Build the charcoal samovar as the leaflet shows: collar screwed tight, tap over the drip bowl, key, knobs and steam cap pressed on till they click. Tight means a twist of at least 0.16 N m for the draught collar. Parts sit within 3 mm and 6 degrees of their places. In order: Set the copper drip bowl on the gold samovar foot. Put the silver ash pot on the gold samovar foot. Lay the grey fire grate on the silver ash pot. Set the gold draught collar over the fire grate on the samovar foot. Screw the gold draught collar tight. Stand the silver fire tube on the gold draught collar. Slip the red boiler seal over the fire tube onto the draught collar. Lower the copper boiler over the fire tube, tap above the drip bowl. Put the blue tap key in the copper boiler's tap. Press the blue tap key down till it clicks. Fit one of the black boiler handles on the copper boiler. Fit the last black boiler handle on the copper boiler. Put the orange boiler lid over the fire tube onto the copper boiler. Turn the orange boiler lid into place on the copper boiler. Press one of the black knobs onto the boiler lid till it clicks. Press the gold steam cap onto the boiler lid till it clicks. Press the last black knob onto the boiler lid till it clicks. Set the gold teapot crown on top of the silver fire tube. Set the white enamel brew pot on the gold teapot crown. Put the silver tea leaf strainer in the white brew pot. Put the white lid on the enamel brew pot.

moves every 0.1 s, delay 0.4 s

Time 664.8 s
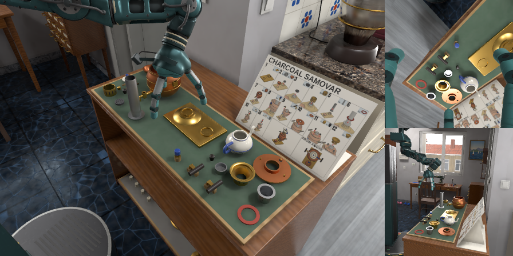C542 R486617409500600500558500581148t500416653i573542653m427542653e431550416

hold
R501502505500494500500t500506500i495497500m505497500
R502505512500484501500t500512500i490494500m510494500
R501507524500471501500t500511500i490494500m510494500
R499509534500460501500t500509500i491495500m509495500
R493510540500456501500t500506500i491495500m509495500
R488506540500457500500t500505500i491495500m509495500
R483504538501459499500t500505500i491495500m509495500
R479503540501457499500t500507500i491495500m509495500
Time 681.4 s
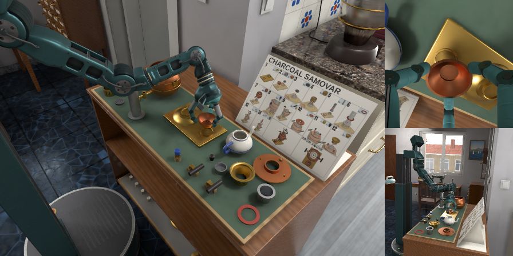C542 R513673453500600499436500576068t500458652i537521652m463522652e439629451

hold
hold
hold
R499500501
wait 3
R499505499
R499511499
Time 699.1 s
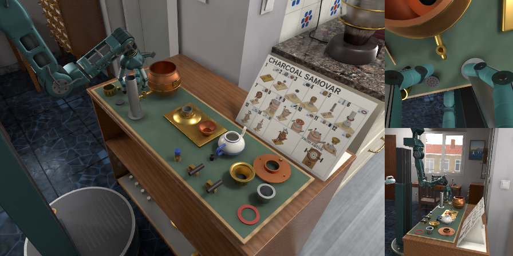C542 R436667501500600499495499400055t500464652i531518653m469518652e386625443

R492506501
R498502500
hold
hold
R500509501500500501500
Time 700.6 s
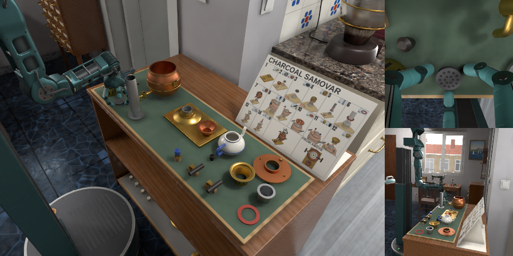C542 R416688503500600500516500401055t500464652i531518653m469518652e377626436

Rt500505500i496497500m504498500
Rt500505500i496497500m504498500
Rt500502500i496497500m504498500
Ri499499500m501500500
Rt500505499i494497498m506497498
Rt500509496i489494495m511494495
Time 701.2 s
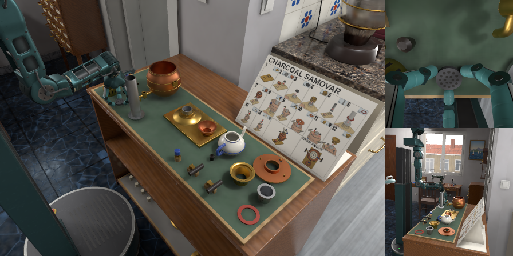C542 R416688503500600500516500401042t500471652i526515652m474515652e377626436

Rt500512495i485491493m514492493
Rm514492494
R500498500t500509497i488493495m511494496
R500492500t500507498i490494496m509495497
R500485500
R500483500
R500486500t500508497m510494496
R500492500t500509497i488493495m511493495
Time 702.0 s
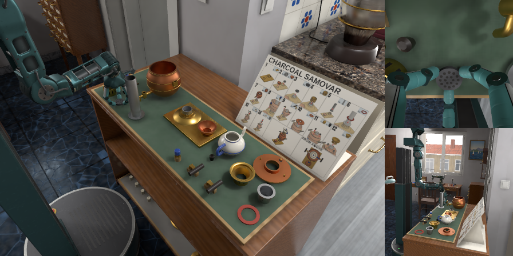C542 R416688503500600500516500401037t500474652i524514652m476514652e377626436

Rt500510496i487492494m513493494
Rt500511496i486492494
hold
R502498500
R510492499499504500500
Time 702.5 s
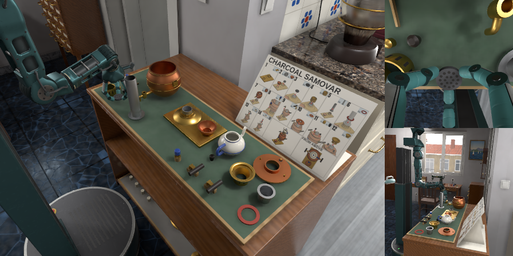C542 R416682503500600500516500401038t500473652i524514652m476514652e377626435

R521485498499509500500
R534476497499515500500
R544470495498520500500
R551469491498522499500
R554472487499522499500
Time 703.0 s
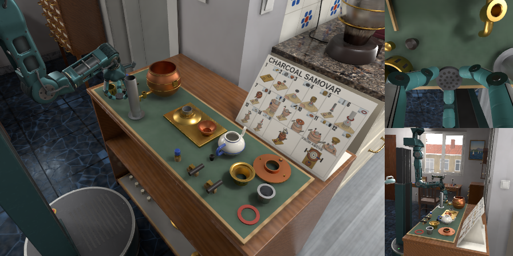C542 R419679503500600500512500401037t500474652i524514652m476514652e377626436

R556479483500520500500
R558487480501517500500
R559497477501511500500
R560505475501506499500
R558511474
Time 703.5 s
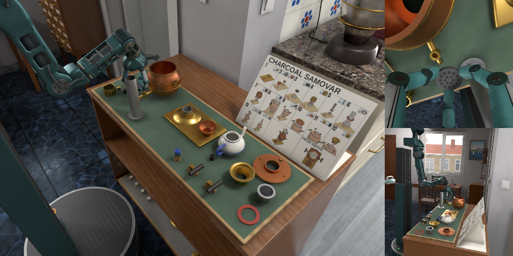C542 R445665498499600498475498403037t500474652i524514652m476514652e388624444

R556513474500500499500
R550513476500498499500
R543511478
R531508484501499499500
R519504490501499499500
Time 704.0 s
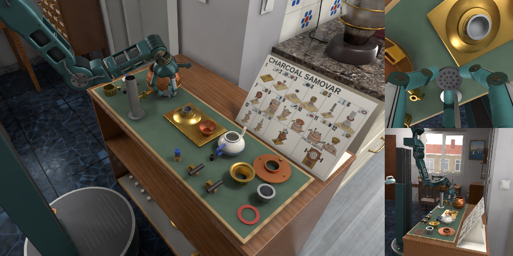C542 R476666485498600500461500408037t500474652i524514652m476514652e407619447

R508502495
hold
hold
R500505501499500499500
R501510500
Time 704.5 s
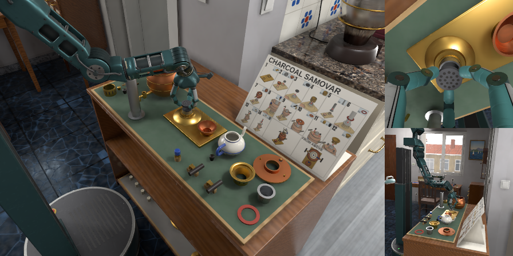C542 R494671476499600501464501407037t500474652i524514652m476514652e423611445

R500512500500500499500
R501510500
R499506500
R500501500
hold
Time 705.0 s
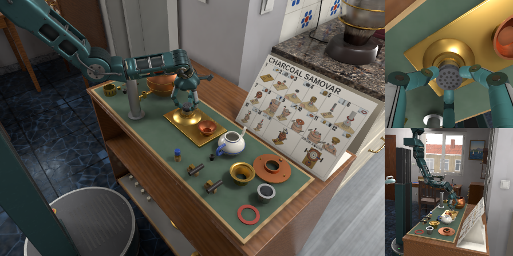C542 R494674476500600500464500407037t500474652i524514652m476514652e423611445

hold
R500500500t500508497i489494495m510494496
Rt500503499i496498499m503498499
Rt500499500i501500500m499500500
Rt500499500i501501500
Rt500498500i502501500m499501500
Rt500498500i502501500m498501500
Rt500494500i505503500m495503500
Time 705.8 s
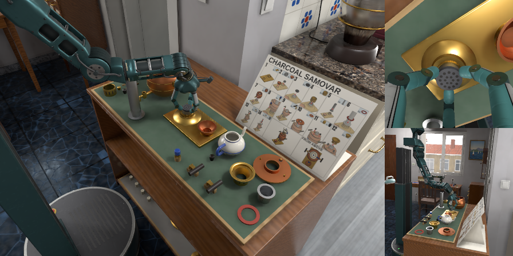C542 R494676476501600501464501407039t500473652i524514653m475514652e423611445

Rt500489500i509505500m490506500
Rt500487500i511506500m489506500
hold
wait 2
R500498500
R500490501500499500500
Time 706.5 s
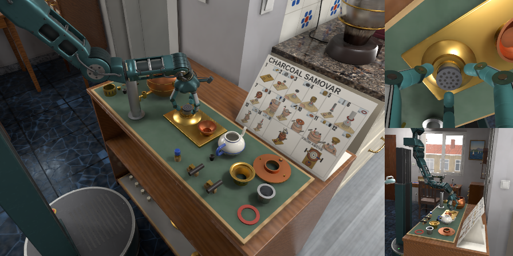C542 R494676476501600501464501407061t500461652i533519653m466519652e423611445

R500481502500496500500
R500480506500485499500
R501484511500472498500
R501488516501461496500
R502490519501454495500
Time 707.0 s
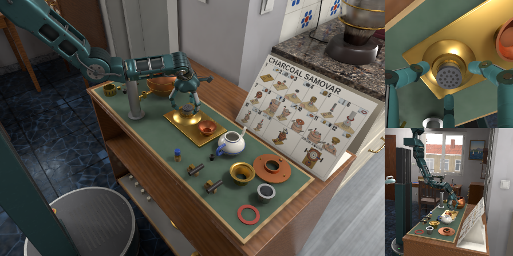C542 R494674476501600501464501407070t500457652i538522653m462522652e423611445

R502492520500451494500
R502492520500450493500
R501492520500450492500
R501491520500450490500
R501491520498451489500
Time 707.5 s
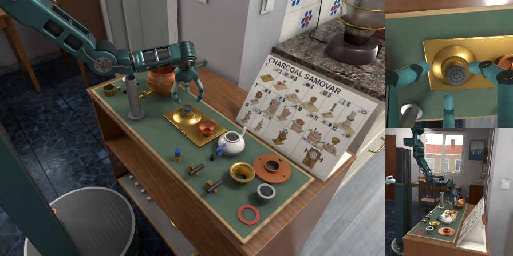C542 R495666483506600503519502402070t500457652i538522653m462522652e431605448

R501491520497451489500
R500491520496451489500
R499491520495451488500
R498491519493452489500
R496490519492451490500
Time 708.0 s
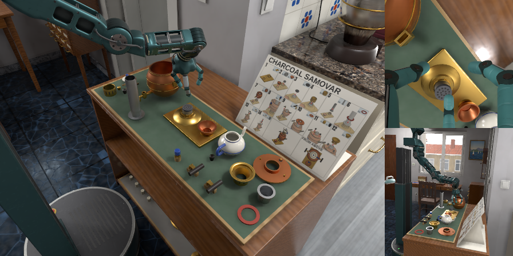C542 R496662494517598511590490457070t500457652i538522653m462522652e441591458

R494490519490451492500
R492491518489451494500
R489491517489451496500
R485491516488451497500
R480492515488451498500
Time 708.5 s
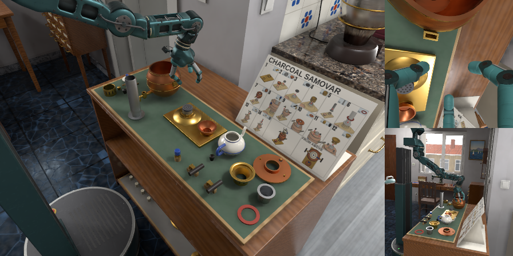C542 R495657504522596520585471545070t500457652i538522653m462522652e441583470

R473493513489451500500
R464495511489452501500
R456496508490453500500
R448499505492457499500
R443502503493462499500
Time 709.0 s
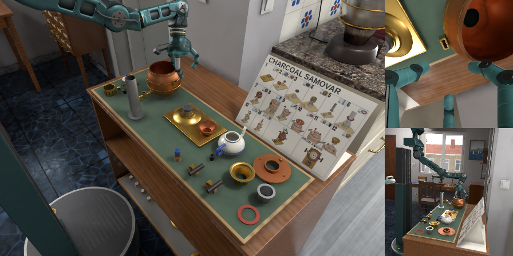C542 R488652513512598516511483598070t500457652i538522653m462522652e432586480

R440506502494466499500
R440509501496470499500
R440513502497472499500
R441517503497473500500
R443522505497474501500
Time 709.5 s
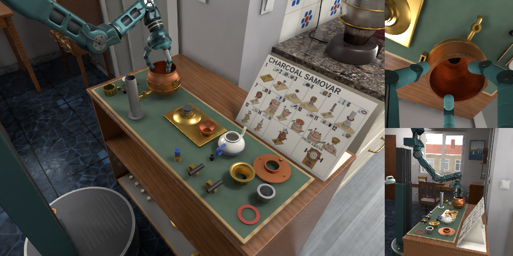C542 R464650517504600504435499576070t500457652i538522653m462522652e410606477

R445525507498475502500
R446528508499475503500
R449530509500476503500
R455528508501478503500
R461524507501481503500
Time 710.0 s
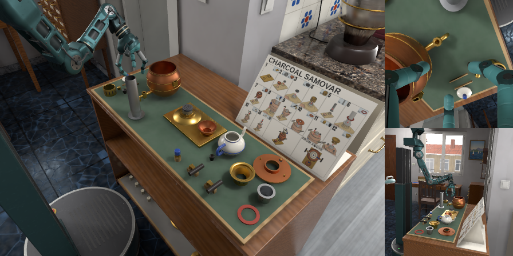C542 R432658518505600499406505533070t500457652i538522653m462522652e389619466

R472518505500487502500
R482512503500492501500
R491506501501496501500
hold
hold
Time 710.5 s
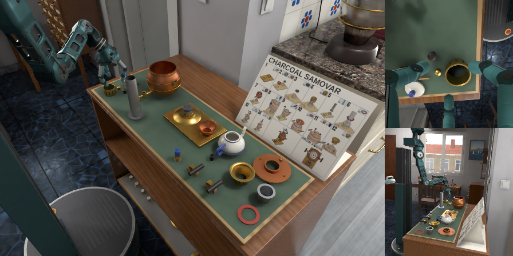C542 R406673523501600499400501491070t500457652i538522653m462522652e379623456

hold
hold
hold
R501510501
R501519500
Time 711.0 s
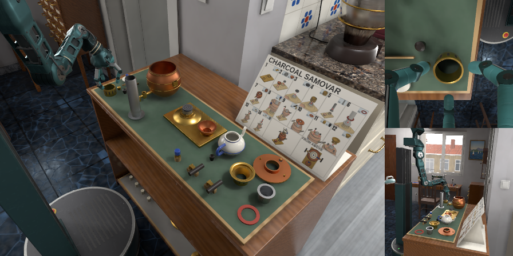C542 R401676523500600500401500483070t500457652i538522653m462522652e378623455

R501520500
R500516500
R500509500
R500503500500500500500
hold
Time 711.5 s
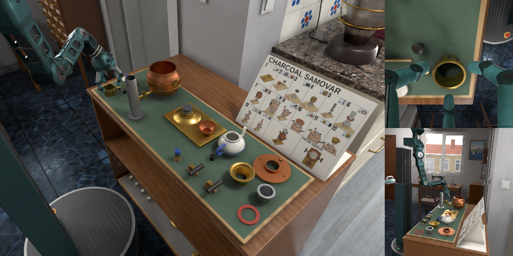C542 R401681524500600500401500483070t500457652i538522653m462522652e378623455

hold
Rt500503500i497499500m502499500
Rt500505500i496497500m504498500
Rt500505500
Rt500505500i495497500m504498500
Rt500505500i495497500m504498500
Rt500505500i495497500m504498500
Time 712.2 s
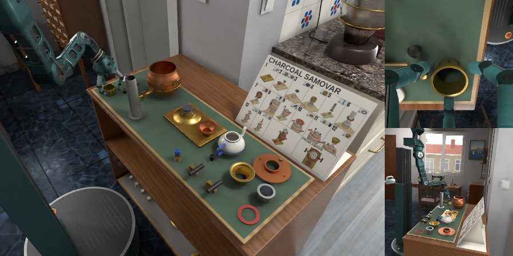C542 R401684524500600500401500483068t500458652i537521653m463521652e378623455

Rt500502500i499500500m504498500
Ri498499499m501500500
Rt500507498i491495497m507496498
Rt500512496i484491494m514492495
Rt500516495i480488492m518489493
Ri481489493
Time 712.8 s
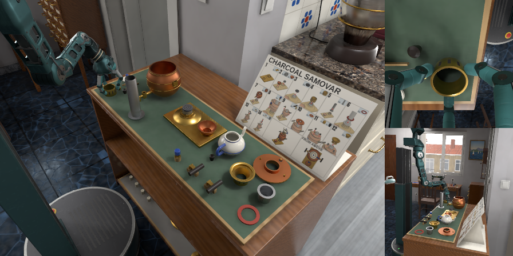C542 R401684524500600500401500483056t500464653i532518653m468518652e378623455

R500498500
R500491500
R500484500
R500484500
R500486499
R500491500
R500497500
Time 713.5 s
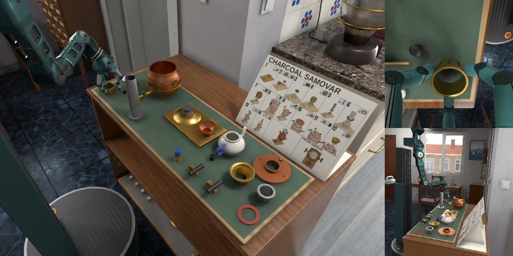C542 R401682524500600500401500483053t500466652i531518652m469518652e378623455

hold
hold
R509496496500502500500
R521491491500503500500
R534486485499505500500
R543483481498506500500
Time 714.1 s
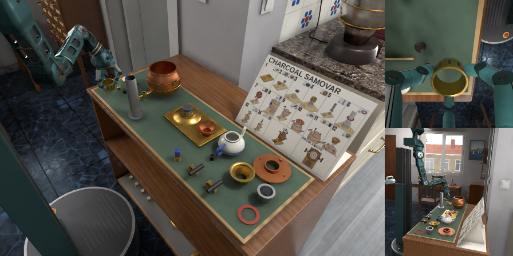C542 R401677524500600500401500483053t500466652i531518652m469518652e378623455

R549481479497507501500
R552480479495508502500
R553481479493507502500
R553483478491505503500
R553486477491503504500
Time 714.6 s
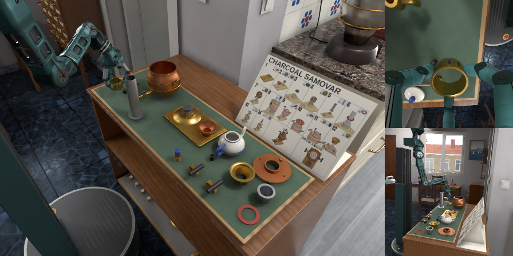C542 R414672518500600499400499490053t500466652i531518652m469518652e381623454

R553490475493501503500
R553494472497499501500
R551497469502499499500
R550501467506500496500
R549503468509500494500
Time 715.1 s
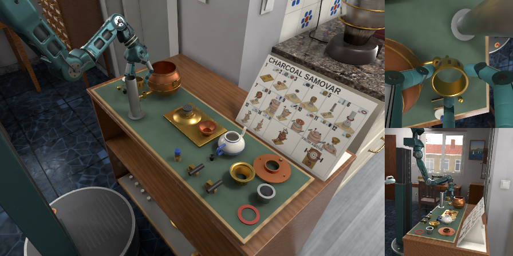C542 R442663506493599487400493501053t500466652i531518652m469518652e393620460

R549504469510500494500
R549505471508501495500
R545505475505502496500
R538505481
R527503487
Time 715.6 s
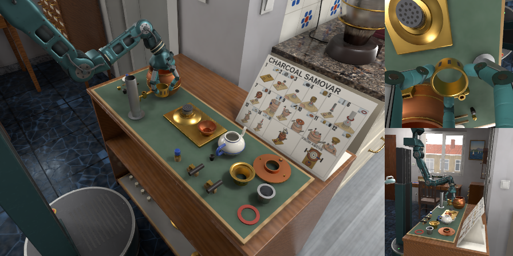C542 R470662489495599491400495501053t500466652i531518652m469518652e404618456

R517502492
R507501496
R501499499501501499500
hold
R500500500500500499500
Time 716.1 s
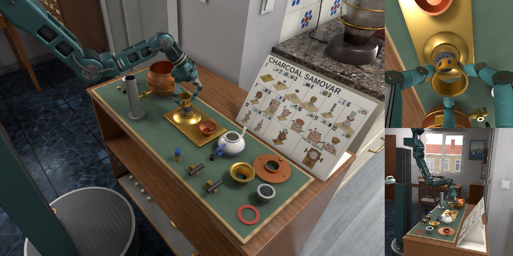C542 R492665477499600499400499502053t500466652i531518652m469518652e415615451

hold
hold
R500506501
R500513501
R500516500i481490494m519491494
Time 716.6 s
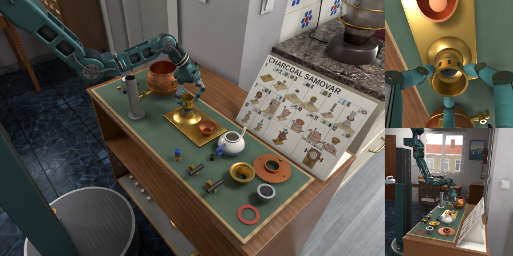C542 R494665476501600500400501503053t500466652i531518652m469518652e415614451

R500516500i481490494m519491494
R500515500i481490494m518491494
R499513500i481490493m518491493
R499507500i481490493m518491493
R500502500i481490493m519491493
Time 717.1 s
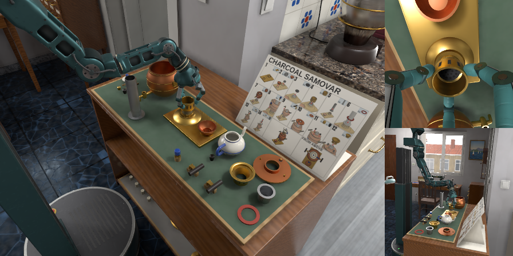C542 R494670476501600500400501502053t500466652i531518652m469518652e415614451

Ri481490493m519491493
Ri481490493m518491493
R500500500500501500500i481490493m519491493
R500500500500511500500i481490493m519491493
R500500500500523500500i481490493m519491493
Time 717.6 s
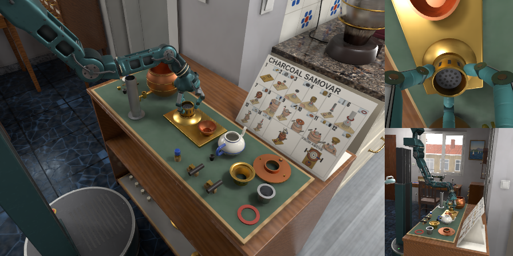C542 R494675476501600500400501502053t500466652i531518652m469518652e415614451

R499500500500535500500i481490493m519491493
R499500500500544500500i481490493m519491493
R500500500500548500500i481490493m519491493
R500500501500550500500i481490493m519491493
R500500501500550500500i481490493m519491493
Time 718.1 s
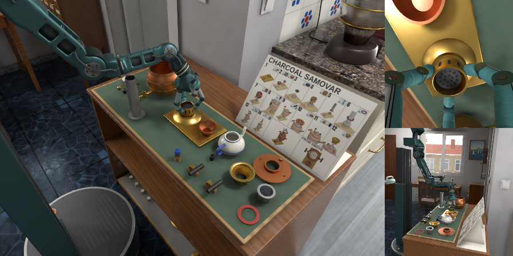C542 R494675476501600500403501526053t500466652i531518652m469518652e416614453

R500500501500547500500i481490493m519491493
R500500501500535500500i481490493m519491493
R500500500500521500500i481490493m519491493
R500500500500510500500i481490493m519491493
Ri481490493m519491493
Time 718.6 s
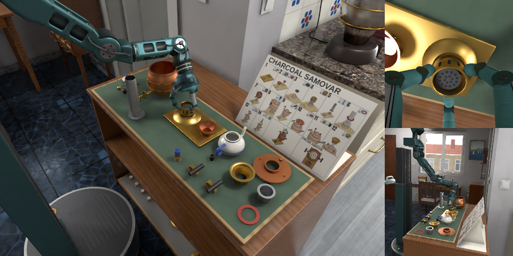C542 R494675476501600500459501591053t500466652i531518652m469518652e428602462

Ri481490493m519491493
Ri481490493m519491493
Rt500511497i486493496m514493496
Rt500504499i495497499m505498499
Rt500499500i501500500m499500500
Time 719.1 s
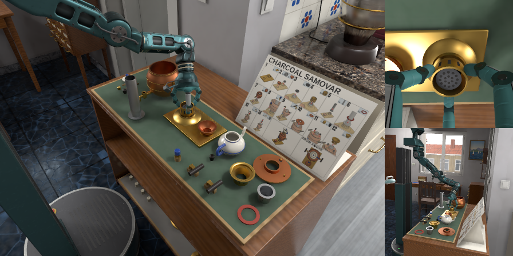C542 R494675476501600499487501599053t500466652i531518652m469518652e437591466

Rt500499500
Rt500498500i501501500m499501500
Rt500498500i502501500m498501500
Rt500494500i504503500m495503500
hold
Rm498501500
hold
R500500500500498501500
R500500501502490501500
R500500501505481501500
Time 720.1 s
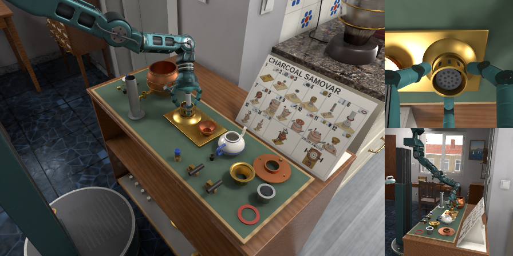C542 R494675476501600499486501599067t500458652i536521653m463521652e437591466

R499501499506471502500
R501500499507458504500
R501501499507448506500
R502501499507445506500
R502501499505446507500
R502501500503447508500
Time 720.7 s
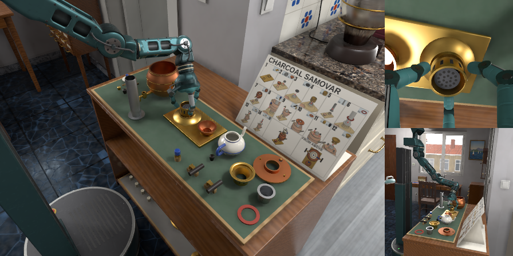C542 R494675476498600505461495592067t500458652i537521653m464521652e431600462

R502501501502453507500
R502500501501465505500
R500501500500478503500
R500500500500490502500
hold
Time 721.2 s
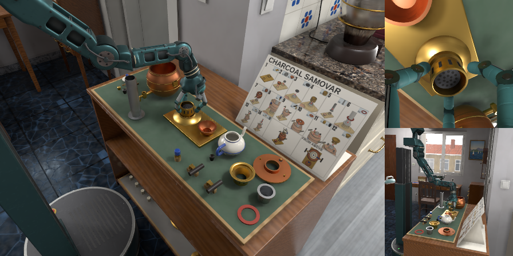C542 R494675476478597503404478518067t500458652i537521653m464521652e429605455

hold
hold
Rt500505500i496497500m504498500
hold
Rt500505500i496497500m504498500
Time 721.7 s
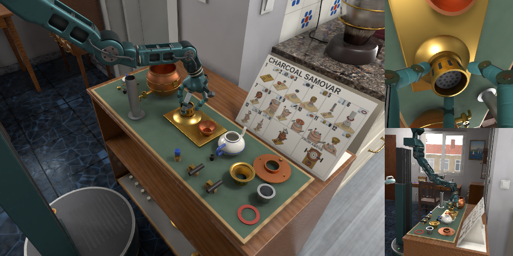C542 R494676476473596495406472482067t500458652i537521653m464521652e433601455

Rt500505500i496497500m504498500
Rt500500499i495497500m504498500
Rt500501500i499499500m501500500
Rt500506498i493496497m507496498
Rt500513497i486492495m513492496
Rt500516495i481489493m518489493
hold
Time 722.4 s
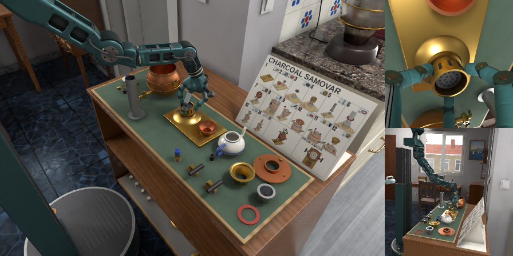C542 R494676476473596495406472483058t500462652i532518653m468518652e433601455

R499500499500507500500
R499500499500521500500t500514496
R499500498500536500500
R499500498500548500500
R498500498500555501500
R498500498500557501500
R497500499499557501500
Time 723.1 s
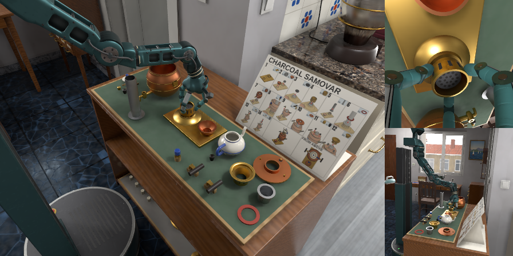C542 R494676476473596499404472496054t500465652i531518652m469518652e432602455

R497500500499557500500
R497500500500557500500
R497500501500557501500
R497500501500558501500
R497500502500557500500
